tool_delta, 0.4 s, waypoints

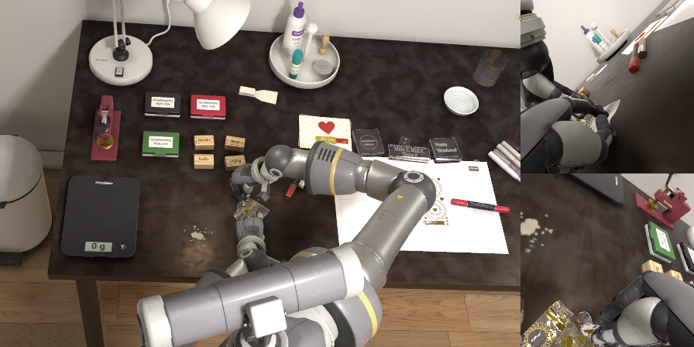R 155 1574 1001, 15 99 -8, -88 17 45, 0, tips 12 34 106, 18 43 106, 3 41 107, -11 38 102, -24 40 92. L 181 1612 920, -1 94 35, -2 35 -94, 0, tips 27 -65 80, 24 -93 101, 5 -33 54, -8 -32 50, -18 -32 46. Camera 2360, 10 82 56, 99 -12 0

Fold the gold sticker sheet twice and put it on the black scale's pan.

R499506506493500500500t502517494i499491496m501494497r500501500l500501500 L499501502499500500500t500500500i500506502m499500500r500500500l500501501
